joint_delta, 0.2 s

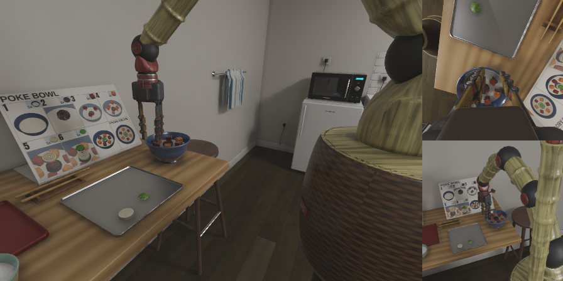R joints 16 35 24 73 1 47 -106, 690 -186 991, 1 0 -100, 100 0 1, 38. Torso joints 330. Base. Camera 391 498 1242, 12 -93 -35, -99 -13 2

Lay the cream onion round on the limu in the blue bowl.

R458472514532500483461513 B500500500
